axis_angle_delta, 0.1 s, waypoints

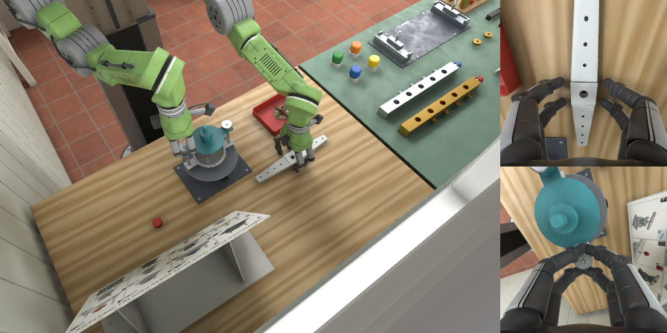R 514 -68 175, 0 0 -100, 95 -32 0, 0, tips 21 -2 146, 18 6 146, -18 3 146, -18 -4 146. L 624 215 15, 0 0 -100, 100 0 0, 56, tips 18 36 147, 18 -36 147, -18 -36 147, -18 36 147. Base. Camera 1019 -218 901, -43 30 -85, 58 82 0

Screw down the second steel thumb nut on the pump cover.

right rotation: -0.02 0.03 1.00 4.5; gripper: 1.9; thumb: -0.2 -1.7 0.1; index: 0.0 1.2 0.1; middle: 0.0 1.5 0.1; ring: 0.0 -1.4 0.1
left position: 0.0 -0.1 0.0; gripper: 5.6; thumb: 0.0 0.0 0.0; index: 0.0 -0.1 0.0; middle: 0.0 0.1 0.0; ring: 0.0 0.0 0.0
base: 0.0 0.0 0.0
